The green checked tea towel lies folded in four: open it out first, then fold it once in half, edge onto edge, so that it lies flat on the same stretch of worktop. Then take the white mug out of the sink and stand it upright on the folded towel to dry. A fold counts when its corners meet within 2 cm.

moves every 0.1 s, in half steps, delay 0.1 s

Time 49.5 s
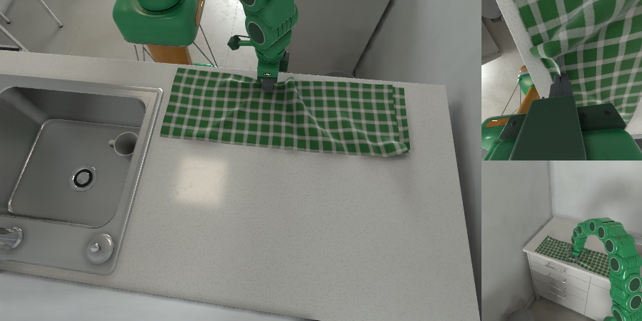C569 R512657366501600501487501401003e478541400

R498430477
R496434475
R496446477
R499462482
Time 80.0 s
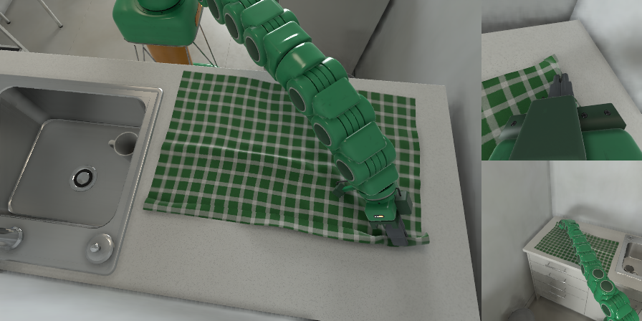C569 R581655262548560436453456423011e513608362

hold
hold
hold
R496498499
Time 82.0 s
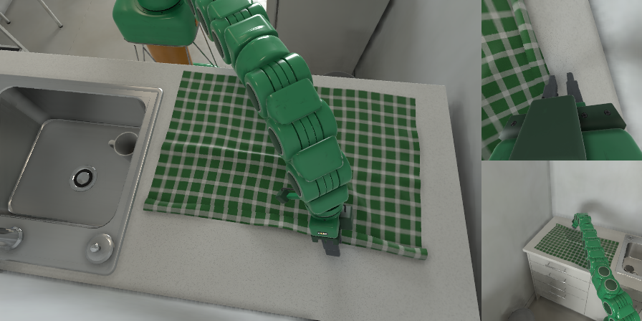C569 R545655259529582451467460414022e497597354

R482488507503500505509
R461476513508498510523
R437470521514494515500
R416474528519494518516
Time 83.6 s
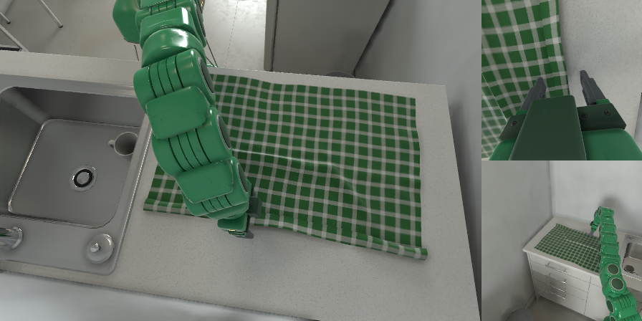C569 R499653275522597494487497401070e468584345

hold
hold
R498498502
hold
hold
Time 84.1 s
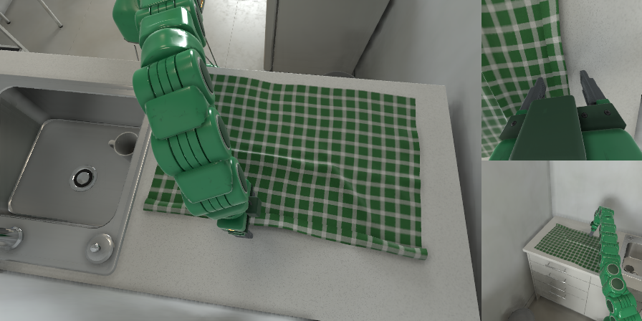C569 R499653275522597494487497401070e468584345

hold
R484504501500500498500
R467506502499500496500
R455506502499500494500
R451506501499500494500
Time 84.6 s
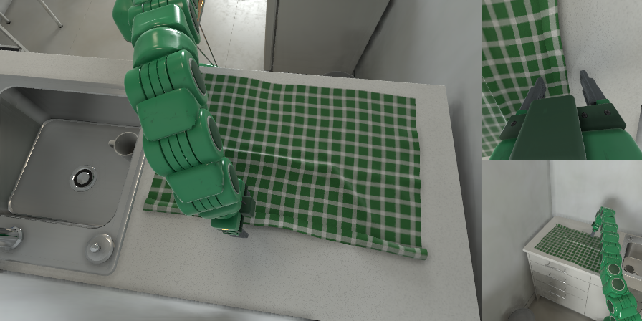C569 R494654276524597494487497401070e462580345

R449506503499500496500
R457510502499500496500
R475518502
R490516500
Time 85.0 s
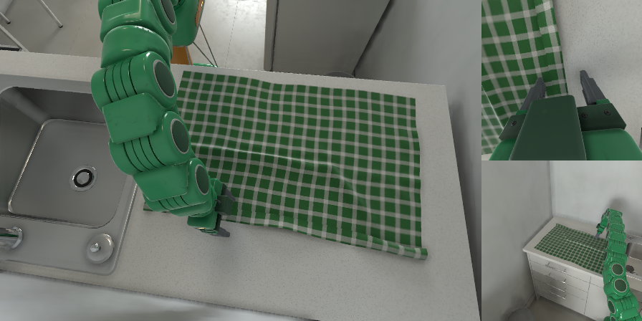C569 R485656276528596493487497401070e455578346

R498510502
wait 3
R500502500
hold
hold
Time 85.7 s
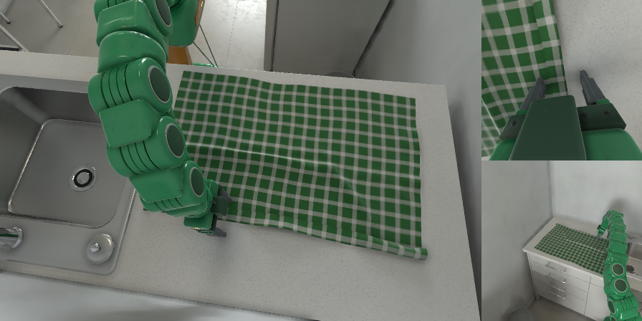C569 R484659276528596494487497401070e454578346

R500500498500500500497
R499496496500500500485
R500496490
R499498486500500500493
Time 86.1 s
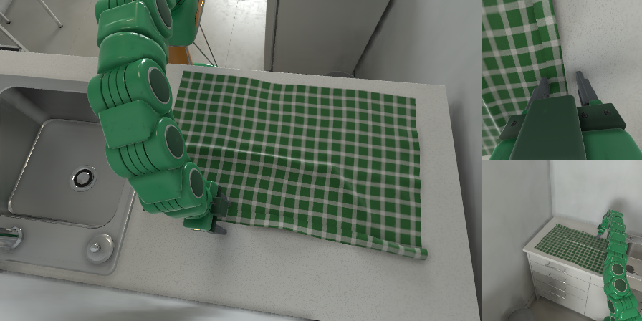C569 R484658276528596494487498401055e454579346

R498502487
R500502490
R499498492
hold
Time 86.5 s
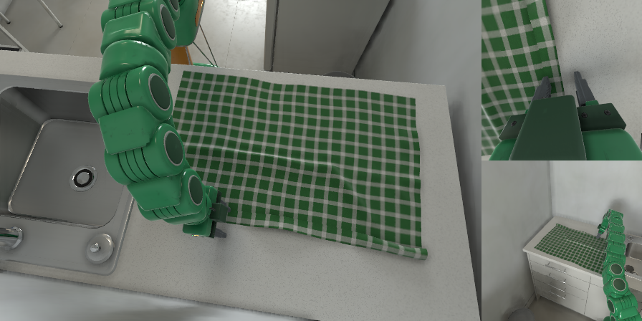C569 R484659273528596494487498401048e455583343

hold
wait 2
R497482504500500502496
R494470511500500502479
R486478524501500504500
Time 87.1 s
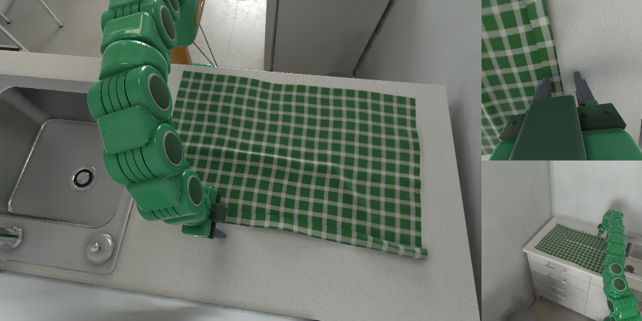C569 R483657273527596494487497401044e455582344

R477494537503500509480
R472504542504500511500
R472500542504500511487
R477510537505500509500
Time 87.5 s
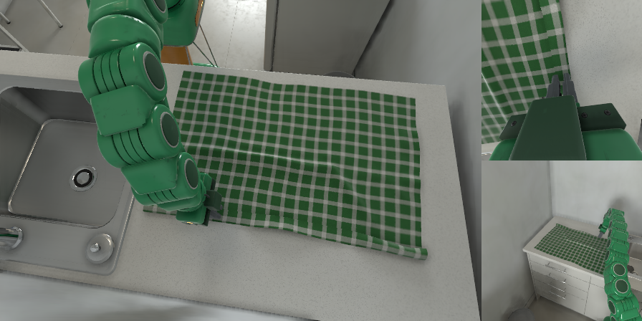C569 R479655280522597495487498401010e452573349

R483514525503500507500
R491518515501500504500
R495520505
R498516502
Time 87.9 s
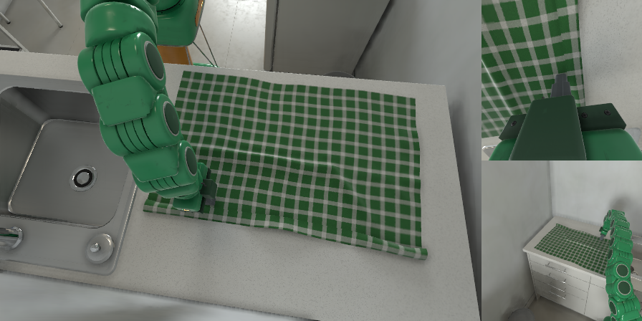C569 R475658286517598496487498401000e450569352

R500506500
hold
hold
R500502500
R500504500
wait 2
R501504496500500500510
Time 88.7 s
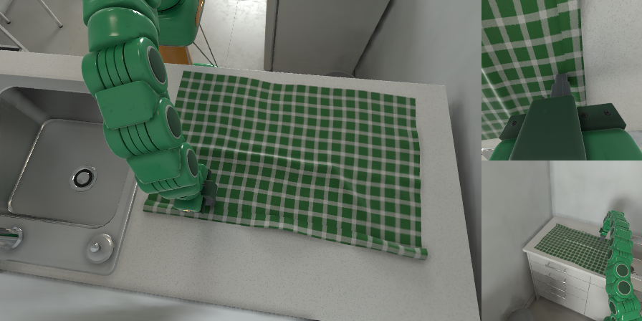C569 R475659286517598496487499401000e450570351

R499504492500500500516
R499504492
R499504492500500500509
R498504489
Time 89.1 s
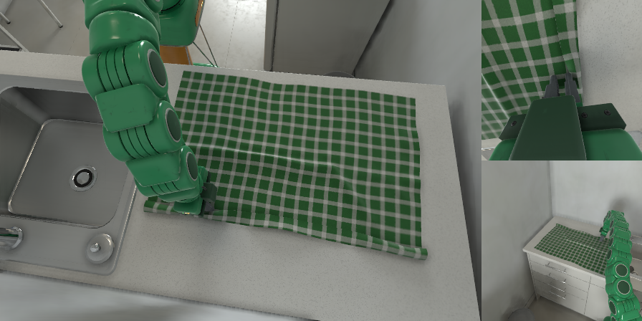C569 R475659285517599497487499401022e451571350

R498504489498500500508
R500504490
R499504492500500500508
R499504492
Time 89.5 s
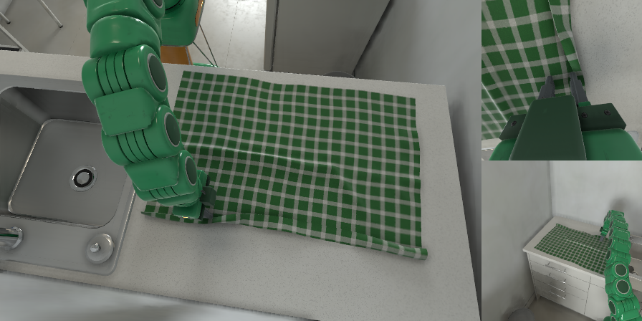C569 R475659282517598497487499401038e451573349

R500504490500500500509
R498504489
R498504489498500500508
R498504489
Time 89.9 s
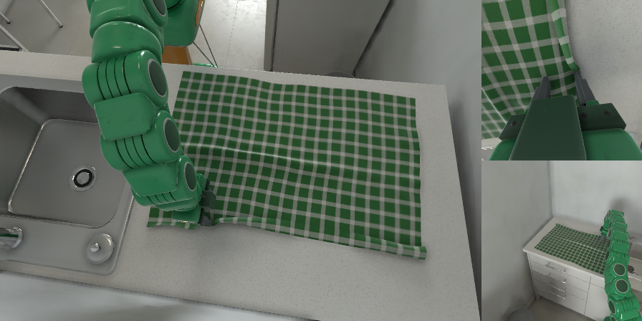C569 R475659280517599497487499401055e452575347

R499506492498500500508
R500506490
R499506492
R499506494
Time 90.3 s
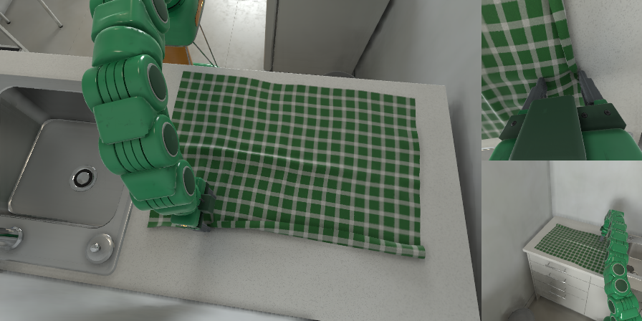C569 R474659279517598497487499401065e453577346

hold
hold
hold
hold
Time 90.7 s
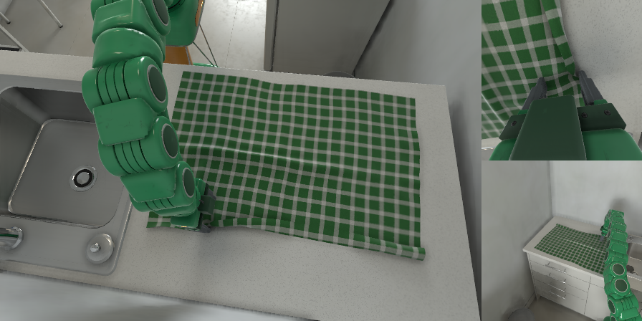C569 R474659278517598497487500401065e453578346

hold
R501496492497500504495
R503488484495500507490
R505488472492500513490
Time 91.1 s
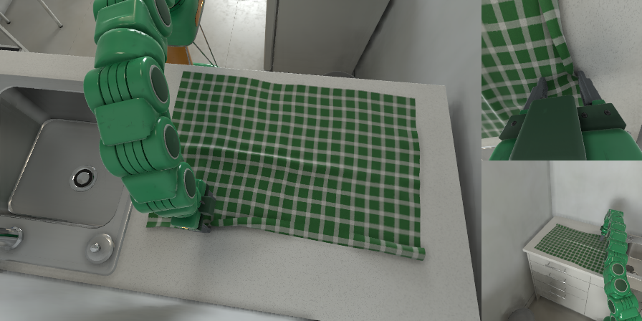C569 R475659277515599497487499401055e454578345

R510496465493500517485
R524502468491502515500
R539498472488502510500
R550498480489500504500
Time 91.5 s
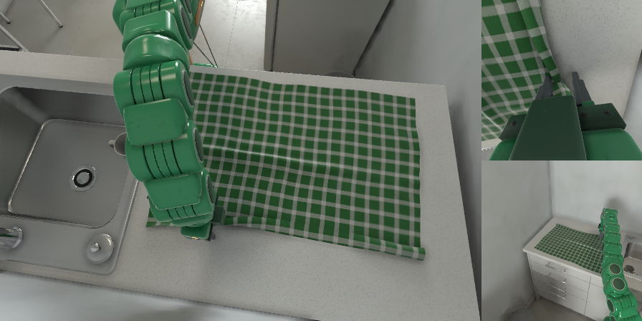C569 R478658271505599491487492401040e462583343

R555496485490500498500
R559496490491500496500
R561496490491500496500
R561496490491500494500
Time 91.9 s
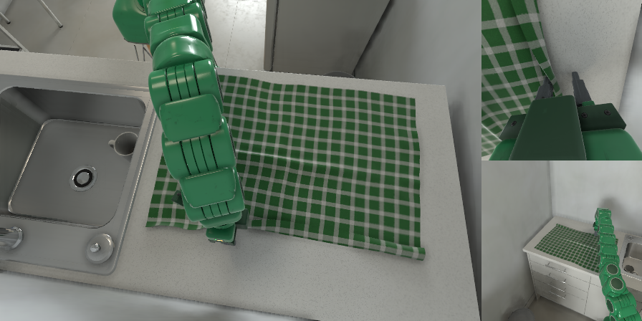C569 R491657268506599484487485402040e470587344

R558496492489500494500
R560496492489500494500
R560496492491500494500
R558498492489500494500
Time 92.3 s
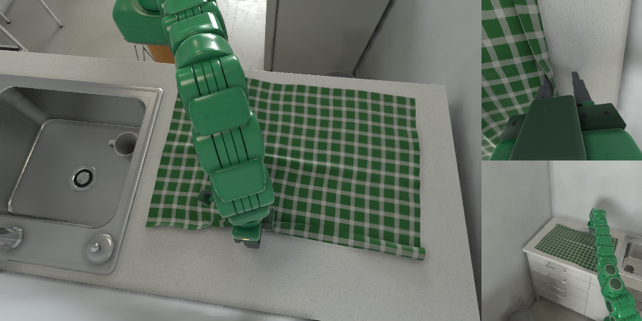C569 R504656266509597477486479403040e477589346

R558498492489500494500
R554496493491500494500
R544498494491500494500
R525498496
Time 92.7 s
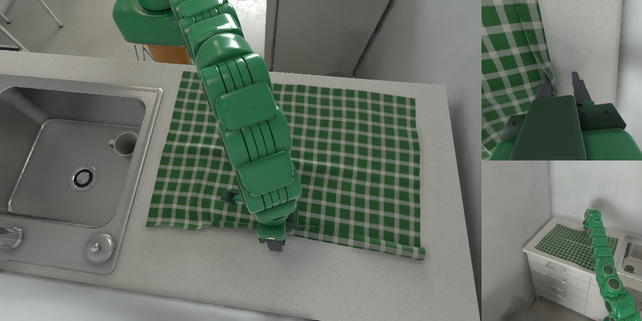C569 R516656264513595470485473405040e484591348

hold
hold
R512496490494500497500
R526496480489500494500
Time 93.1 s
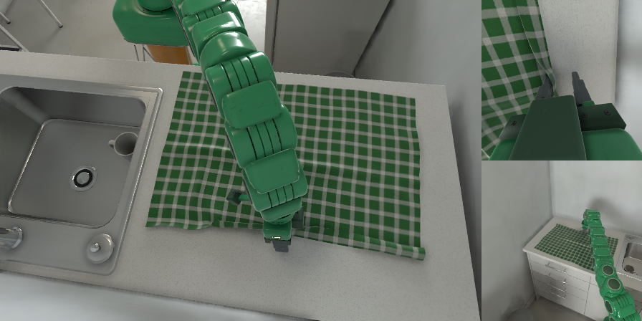C569 R518656263514594468484471406040e485591349

R534496478487500492500
R540494479485500491500
R548494482486502489500
R551494487488506488500
